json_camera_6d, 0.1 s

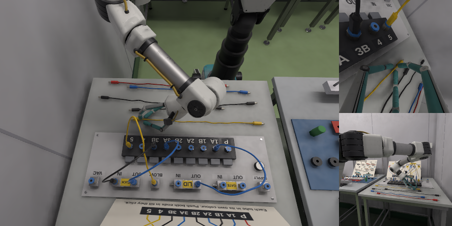R -96 22 698, -72 27 64, -30 -95 6, 15, tips 0 -14 199, 12 7 200, -12 7 200. Base. Camera 654, -1 -43 -90
{"arm": {"position": [-0.096, 0.022, 0.698], "rotation": [-0.626, 0.154, -0.764, -0.304, -0.951, 0.057], "gripper": 0.015, "thumb": [0.000, -0.014, 0.199], "index": [0.012, 0.007, 0.200], "middle": [-0.012, 0.007, 0.200]}, "base": [0.000, 0.000, 0.000]}

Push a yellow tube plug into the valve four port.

{"arm": {"position": [-0.096, 0.022, 0.699], "rotation": [-0.626, 0.154, -0.764, -0.304, -0.951, 0.057], "gripper": 0.009, "thumb": [0.000, -0.010, 0.199], "index": [0.008, 0.004, 0.200], "middle": [-0.008, 0.004, 0.200]}, "base": [0.000, 0.000, 0.000]}
